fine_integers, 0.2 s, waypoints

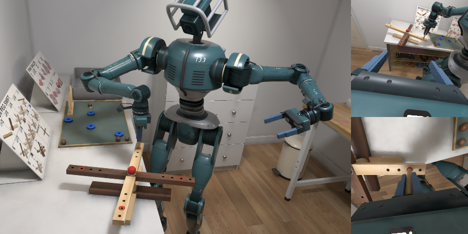R 347 -97 151, -1 0 -100, -79 -61 1, 14. L 209 426 302, 49 -79 -37, -85 -53 0, 110. Base. Camera 1284 442 796, -83 -34 -44, -42 90 10
34665,-9697,15071,28126,-13895,-65,1412,20889,42597,30232,19511,-10854,13161,11000,0,0,0

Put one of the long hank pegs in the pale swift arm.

34715,-9783,14471,28137,-13900,-62,0,20920,42576,30240,19512,-10853,13160,11000,-10,-4,-2
